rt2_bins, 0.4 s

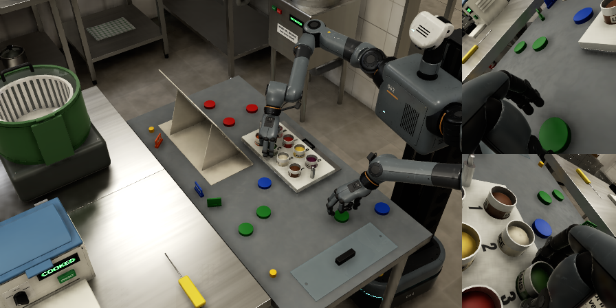R 529 -209 43, 0 1 -100, 71 71 1, 43, tips 17 15 124, 26 75 125, 6 74 125, -14 43 56. L 457 162 48, 1 0 -100, -97 26 -1, 65, tips 17 -6 124, 27 -88 125, 6 -88 125, -13 -40 66. Base. Camera 1240 1019 1349, -29 -67 -68, -90 43 -3

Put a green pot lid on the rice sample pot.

0 128 128 128 128 128 128 109 128 125 128 129 132 128 128 133 128 128 125 134 128 128 128 128 128 128 81 128 128 128 128 128 128 128 128 128 128 128 128 128 128 128
